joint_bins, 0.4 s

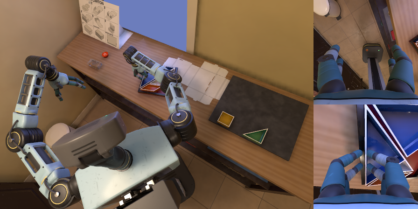R joints 64 22 -54 53 -127 100 -26, 588 -244 37, -9 -9 -99, -67 -73 12, 7, tips 18 -14 130, 19 8 129, -19 8 128, -19 -15 130. L joints 97 25 -76 68 -91 109 -47, 560 150 268, 0 0 -100, 0 -100 0, 112, tips 19 66 131, 19 -66 131, -19 -66 131, -19 66 131. Torso joints 687. Base. Camera -87 -140 963, 43 -8 -90, -47 -87 -15

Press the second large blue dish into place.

130 129 128 130 129 131 129 0 128 120 132 128 138 134 128 138 134 128 118 134 128 128 128 129 128 128 128 255 128 128 128 128 128 128 128 128 128 128 128 128 128 128 128 128
